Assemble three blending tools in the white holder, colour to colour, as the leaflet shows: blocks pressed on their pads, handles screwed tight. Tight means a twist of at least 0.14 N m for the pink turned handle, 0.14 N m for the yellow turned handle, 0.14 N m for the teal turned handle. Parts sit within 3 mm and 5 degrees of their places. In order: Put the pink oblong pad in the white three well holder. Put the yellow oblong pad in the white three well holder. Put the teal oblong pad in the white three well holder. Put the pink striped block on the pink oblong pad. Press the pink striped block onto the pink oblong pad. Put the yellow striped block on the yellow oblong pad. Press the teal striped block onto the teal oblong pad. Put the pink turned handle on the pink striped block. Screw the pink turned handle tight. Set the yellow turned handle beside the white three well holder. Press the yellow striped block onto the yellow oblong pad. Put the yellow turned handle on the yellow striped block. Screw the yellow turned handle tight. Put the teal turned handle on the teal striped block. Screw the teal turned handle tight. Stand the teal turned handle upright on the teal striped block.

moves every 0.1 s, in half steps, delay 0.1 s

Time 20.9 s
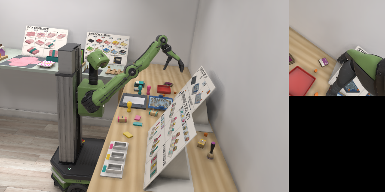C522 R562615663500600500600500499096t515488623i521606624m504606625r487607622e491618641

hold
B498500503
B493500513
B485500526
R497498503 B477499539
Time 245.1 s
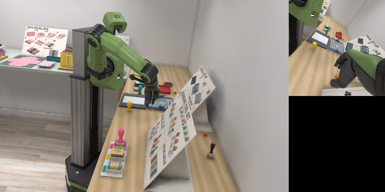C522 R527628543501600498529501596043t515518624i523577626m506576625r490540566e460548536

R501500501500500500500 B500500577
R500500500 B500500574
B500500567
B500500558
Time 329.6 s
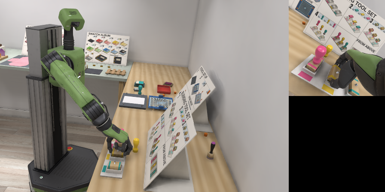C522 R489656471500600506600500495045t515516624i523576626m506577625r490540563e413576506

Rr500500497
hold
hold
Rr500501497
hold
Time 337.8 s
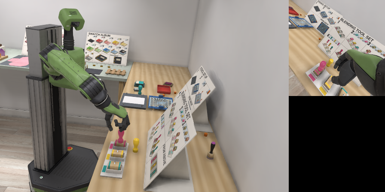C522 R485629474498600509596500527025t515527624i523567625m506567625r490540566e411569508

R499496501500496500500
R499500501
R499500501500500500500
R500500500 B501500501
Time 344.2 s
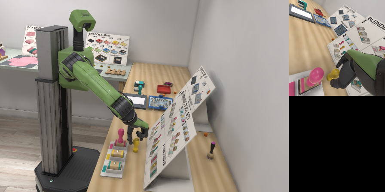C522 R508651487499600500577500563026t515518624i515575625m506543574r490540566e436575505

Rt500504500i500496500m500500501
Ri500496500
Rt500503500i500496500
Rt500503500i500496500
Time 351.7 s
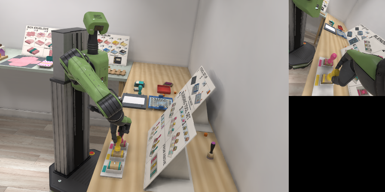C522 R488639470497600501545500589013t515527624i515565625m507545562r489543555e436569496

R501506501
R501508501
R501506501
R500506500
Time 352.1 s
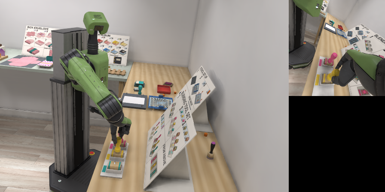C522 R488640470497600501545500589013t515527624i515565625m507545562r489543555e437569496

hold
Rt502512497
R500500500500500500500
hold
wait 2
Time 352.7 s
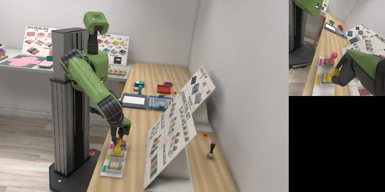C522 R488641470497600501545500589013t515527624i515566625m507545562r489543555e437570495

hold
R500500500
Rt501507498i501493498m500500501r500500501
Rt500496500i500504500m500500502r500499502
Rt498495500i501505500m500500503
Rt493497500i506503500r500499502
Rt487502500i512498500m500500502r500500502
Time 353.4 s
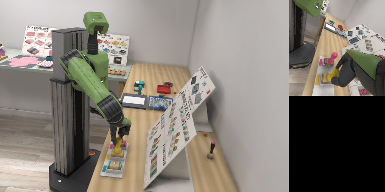C522 R488641470497600501545500589019t514524624i516569625m507545565r489542557e437570495

Rt484507500i515493500m500499502r500500502
Rt489509500i512492500r500500502
Rt497509500i503491499m500500502
Rt506511500i496489498
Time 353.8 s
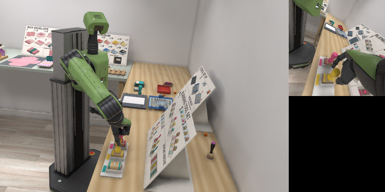C522 R488641470497600501545500589009t498530624i532563625m507544567r489542560e437570495

Rt510512499i492487497r500500501
Rt511507500i494491498m500500501
Rt511507499
Ri494492496
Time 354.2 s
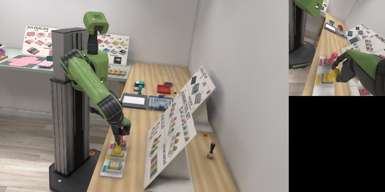C522 R488641470497600501545500589004t501533624i529559625m506545568r489542561e437570495

Rt512507498i493492496
Rt512508497i492492495
Rt513509497i492491496
Rt512511496i493490496r500500501
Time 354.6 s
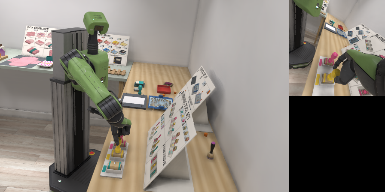C522 R488641470497600501545500589010t506529624i523563625m506545569r489542561e437570495

Rt512513496
Ri498489497
Rt504500499i498502500
Rt502497499i498505500
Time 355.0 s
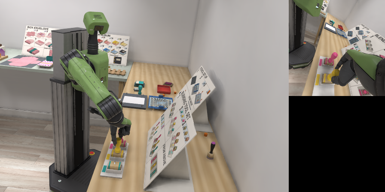C522 R488641470497600501545500589013t516526624i516565625m507545569r489542562e437570495

Rt501496500i499505500
Rt496497500i503504500
Rt488500500i510500500
Rt482505500i515495500m500500501
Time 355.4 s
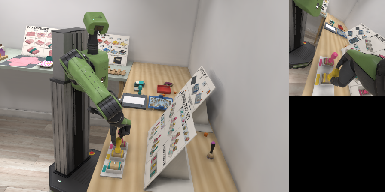C522 R488641470497600501545500589019t515523624i517570625m507545569r489542562e437570495

Rt484508500i515492500
Rt492510500i507491500
Rt503511499i499489498
Rt509513499i493487497
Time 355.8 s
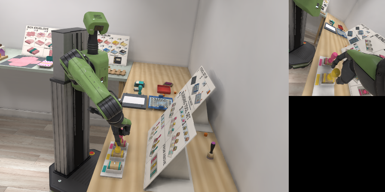C522 R488641470497600501545500589007t498531624i532561625m507545570r489542562e437570495

Rt511508500i493490497
Rt511507500
Rt511507499i494492497
Rt512507498i494492496
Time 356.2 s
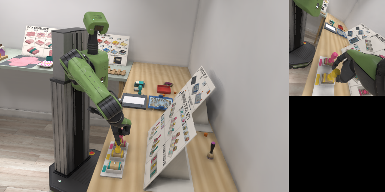C522 R488641470497600501545500589004t502533624i529559625m507545570r489542562e437570495

Rt513508497i493492496
Rt513509497i492492496
Rt513511496i493491496
Rt512512496i494490496
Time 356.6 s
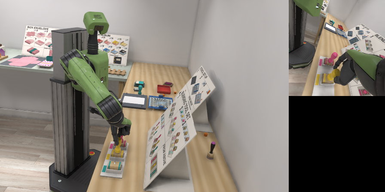C522 R488641470497600501545500589011t508528624i522563625m507545570r489542562e437570495

hold
Rt504500500i496501500
Rt502498500i498503500
Rt501496500i498505500
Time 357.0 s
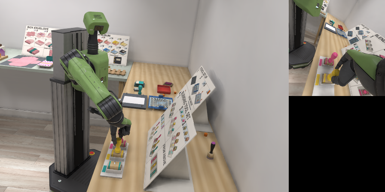C522 R488641470497600501545500589014t516526624i516566625m507545570r489542562e437570495

Rt499496500i501504500
Rt492498500i507501500
Rt485503500i514497500
Rt483508500i516492500
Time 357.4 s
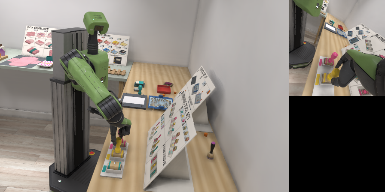C522 R488641470497600501545500589019t509523624i522569625m507545570r489542562e437570495

Rt489509500i511492500
Rt498510500i502490499
Rt507512499i495488497
Rt510513498i492487496
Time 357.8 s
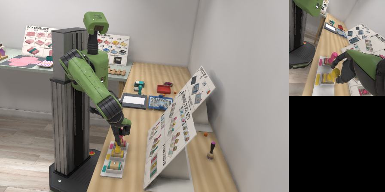C522 R488641470497600501545500589003t500534624i531559625m507545570r489542562e437570495

Rt511507499i494491497
Ri494492497
Rt511506499i493492497
Rt512507498i493492496
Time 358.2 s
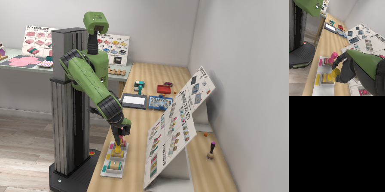C522 R488641470497600501545500589005t502532624i529559625m507545570r489542562e437570495

Rt513509497i493492496
Rt513510496i493491496
Rt512512496i493491496
Rt511513496i494489497
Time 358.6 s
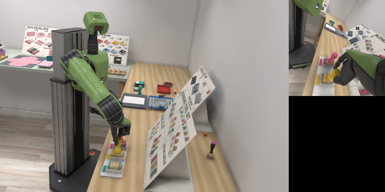C522 R488641470497600501545500589011t510527624i521563625m507545570r489542562e437570495

Rt509514496i497489497
Rt504499499i498502500
Rt501496500i499505500
Rt499495500
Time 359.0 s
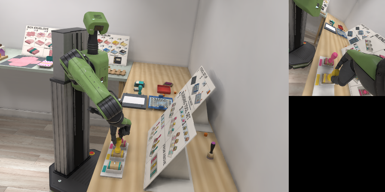C522 R488641470497600501545500589014t517526624i515566625m507545570r489542562e436570495

Rt494497500i504503500
Rt487501500i511499500
Rt483506500i516494500
Rt485508500i514492500
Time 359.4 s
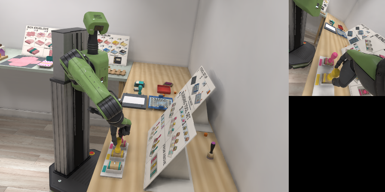C522 R488641470497600501545500589017t505524624i525568625m507545570r489542562e437570495

Rt494510500i506491499
Rt504512499i497489498
Rt510513499i493487497
Rt511508499i493491497
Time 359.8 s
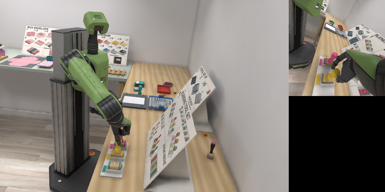C522 R488641470497600501545500589002t500535624i530559625m507545570r489542562e437570495

hold
Rt511506499i494492497
Rt512507498i494492496
Rt513508497i493492496
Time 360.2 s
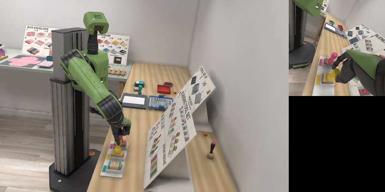C522 R488641470497600501545500589006t502532624i528560625m507545570r489542562e437570495

Rt513509497i492492496
R500500500t513511496i493491496
Rt511512496i494489496
Rt510514496i497489497
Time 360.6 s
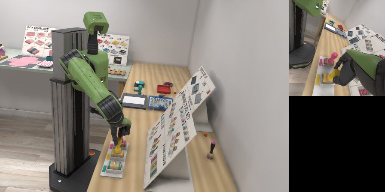C522 R488641470497600501545500589012t512527624i519564625m507545570r489542562e437570495

Rt504500500i497501500
Rt502497500i499504500
Rt501495500i499505500
Rt497497500i502504500
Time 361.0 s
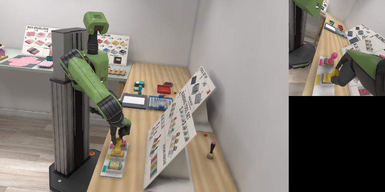C522 R488641470497600501545500589016t517525624i515567625m507545570r489542562e437570495

Rt490499500i509501500
Rt483504500i514496500
Rt483508500i515492500
Rt490509500i509491500
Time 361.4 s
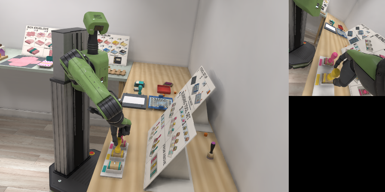C522 R488641470497600501545500589015t501526624i529566625m507545570r489542562e437570495

Rt500511499i500490498
Rt508513499i494488497
Rt510512498i492488496
Rt511507500i494491498
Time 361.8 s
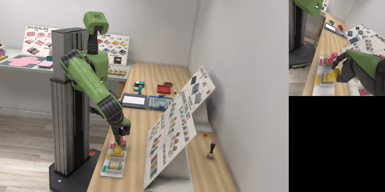C522 R488641470497600501545500589002t500534624i530559624m507545570r489542562e437570495

Rt511506499i494492497
Rt512506499i494492497
Rt512507498i493492496
Rt513509497i493492496
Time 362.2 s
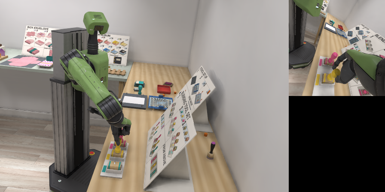C522 R488641470497600501545500589007t503531624i526561625m507545570r489542562e437570495

Rt513511496i493491496
Rt512512496i494490496
Rt511513496
hold
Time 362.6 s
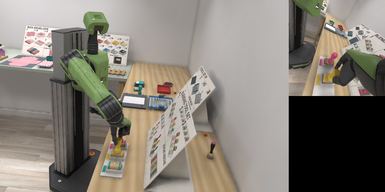C522 R488641470497600501545500589013t514527624i517564625m507545570r489542562e437570495

Rt503499499i498503500
Rt501496499i498506500
Rt499496500i499505500
Rt493497500i506502500
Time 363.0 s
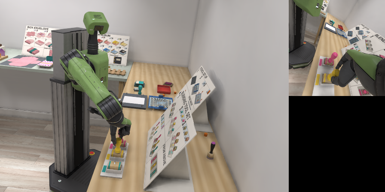C522 R488641470497600501545500589017t517525623i515568625m507545570r489542562e437570495

Rt486502500i513497500
Rt482507500i516493500
Rt487509500i512492500
Rt496510500i504491499
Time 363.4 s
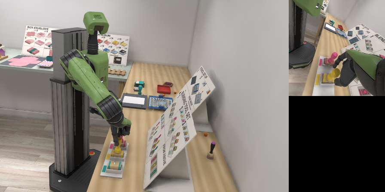C522 R488641470497600501545500589011t499528624i531564625m507545570r489542562e437570495

Rt506512500i496489498
Rt510513499i493487497
Rt511507500i494491498
Ri494492497
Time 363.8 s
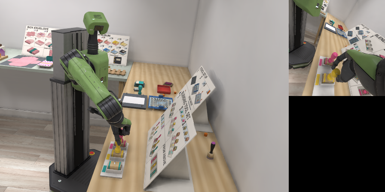C522 R488641470497600501545500589002t500534624i530558625m507545570r489542562e437570495

Rt511506498i493492496
Rt512507498i493492496
Rt513508497i493492496
Rt513510497i493492496
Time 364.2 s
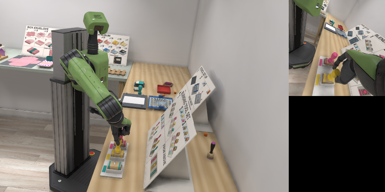C522 R488641470497600501545500589008t504530624i526561625m507545570r489542562e437570495

Rt513511496i493491496
Rt511513496i494489496
Rt509514496i497488497
Rt504500500i498502501
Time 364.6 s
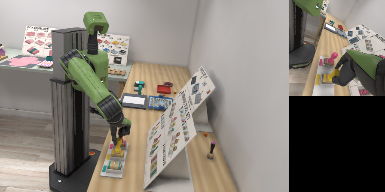C522 R488641470497600501545500589013t514527624i516565625m507545570r489542562e437570495

Rt502497499i499504500
Rt500495500i499505500
Rt496496500i503503500
Rt488500500i510500500
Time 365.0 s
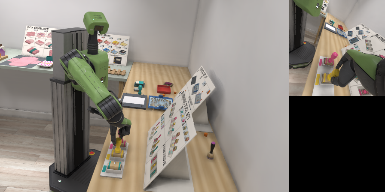C522 R488641470497600501545500589018t517524624i515569625m507545570r489542562e437570495

Rt483505500i515495500
Rt484509500i515492500
Rt493509500i508491499
Rt502511499i499489498
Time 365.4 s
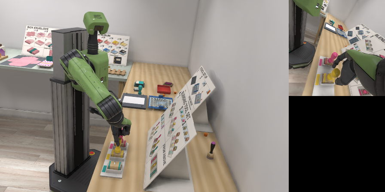C522 R488641470497600501545500589011t499528624i531564625m507545570r489542562e437570495

Rt509513499i493487497
Rt511508499i493490497
Ri494492497
Rt511507499i494492497
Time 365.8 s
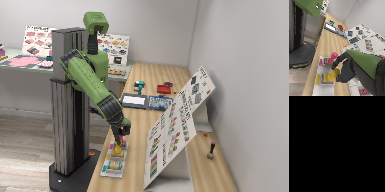C522 R488641470497600501545500589003t501534624i529558625m507545570r489542562e437570495

Rt511507498i493493496
Rt512508498i493492496
Rt513509497i493492496
Rt513511497i493491497
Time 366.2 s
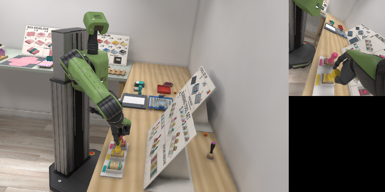C522 R488641470497600501545500589009t505529624i524562625m507545570r489542562e437570495

Rt512512496i494490496
Rt511513496i496489497
Rt505500499i497501500
Rt502498500i498503500
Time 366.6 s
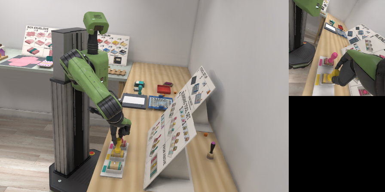C522 R488641470497600501545500589013t516527624i516565625m507545570r489542562e437570495

R500502500t501496500i499505500
Rt498497500i500504500
Rt491498500i507502500
Rt485503500i514497500
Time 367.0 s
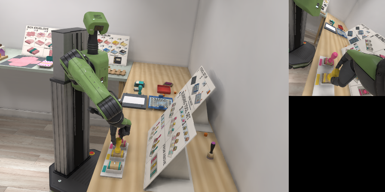C522 R488641470497600501545500589019t514523624i516570625m507545570r489542562e437570495

Rt483507500i516493500
Rt489509500i511491500
Rt498510500i502490499
Rt507512499i495488497
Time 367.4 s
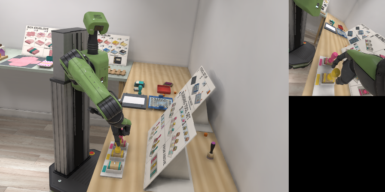C522 R488641470497600501545500589009t498530624i532562625m507545570r489542562e437570495

Rt510513498i492487496
Rt511507499i494491497
Ri494492497
Rt512506499i494492497
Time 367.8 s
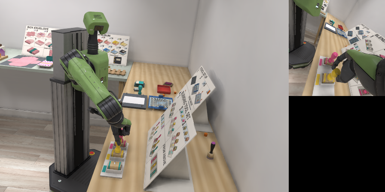C522 R488641470497600501545500589003t501534624i529559625m507545570r489542562e437570495

Rt512508498i493492496
Rt513509497i493492496
Rt513510497i493491496
Rt512511496i493490496
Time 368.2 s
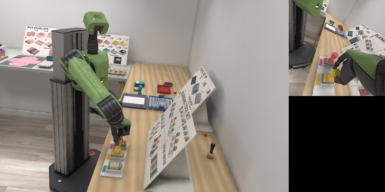C522 R488641470497600501545500589010t507529624i523563625m507545570r489542562e437570495

Rt511513496
Rt509514496
Rt504499499i498502500
Rt502496499i498505500
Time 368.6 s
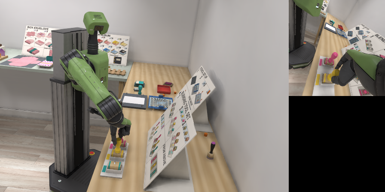C522 R488641470497600501545500589013t517526624i516565625m507545570r489542562e437570495

Rt500496500i499506500
Rt494497500i504503500
Rt487501500i512499500
Rt483506500i516494500
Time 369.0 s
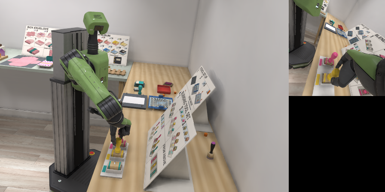C522 R488641470497600501545500589020t514523624i517570625m507545570r489542562e436570495

Rt485508500i514492500
Rt494510500i505491499
Rt504512499i497489498
Rt509513499i492487497
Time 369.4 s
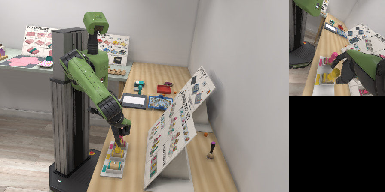C522 R488641470497600501545500589006t498531624i532561625m507545570r489542562e437570495

Rt511508500i494491498
Ri494492497
Rt511507499i494492497
Rt512507498i494492496
